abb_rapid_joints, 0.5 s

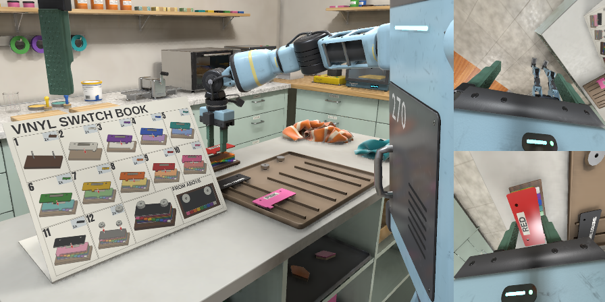R joints 89 57 -104 48 -79 72 -66, 488 -598 69, 0 0 -100, -82 57 0, 47. L joints -26 143 37 91 132 -81 30, 451 300 385, 0 0 -100, 0 -100 0, 110. Torso joints 520. Base. Camera 230 571 434, 18 -94 -30, -98 -19 0
T_ROB_R: MoveAbsJ [89.0,57.3,-103.6,48.2,-79.3,72.1,-65.6], vmax, fine, tool0;
T_ROB_R: g_MoveTo 46.9;
T_ROB_L: MoveAbsJ [-26.5,143.3,37.2,91.4,132.4,-81.1,30.3], vmax, fine, tool0;
T_ROB_L: g_MoveTo 110.0;
Set_torso [519.6];
Set_base [0.0,0.0,0.0];

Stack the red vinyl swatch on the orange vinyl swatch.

T_ROB_R: MoveAbsJ [87.9,56.3,-103.4,46.4,-78.9,71.5,-66.5], vmax, fine, tool0;
T_ROB_R: g_MoveTo 37.0;
Set_base [0.0,0.1,0.0];
